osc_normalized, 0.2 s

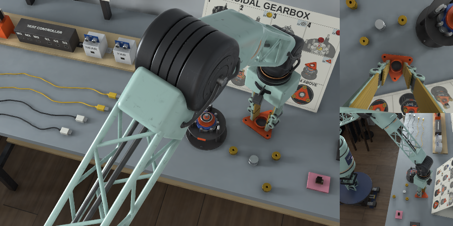R 868 -343 32, 0 0 -100, 47 88 0, 42. Camera 158 -328 1204, 48 19 -86, 29 -96 -6

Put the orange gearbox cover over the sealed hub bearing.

[-0.004, 0.005, 0.083, 0.000, 0.000, 0.028, 0.64]
